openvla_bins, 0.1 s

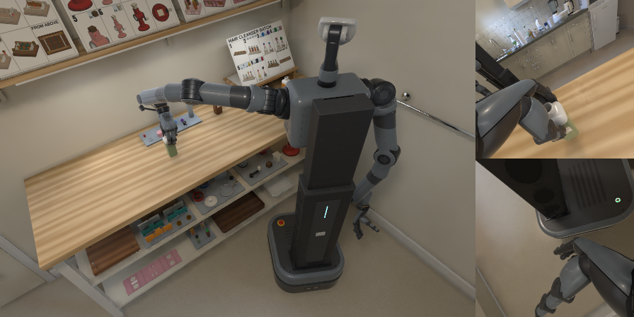R 711 409 1544, 50 84 -23, -48 49 73, 96, tips 17 -13 122, 29 106 123, 6 107 125, -18 107 121. L -345 -91 1400, -6 78 63, -61 -53 59, 40, tips 16 -18 124, 26 -74 125, 6 -74 125, -13 -42 57. Base. Camera 1896, -8 -71 -70

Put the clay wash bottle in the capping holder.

128 128 128 128 128 128 255 128 128 128 128 128 128 128 128 128 128 128 128 128 128 128 128 128 128 67 128 128 128 128 128 128 128 128 128 128 128 128 128 128 128
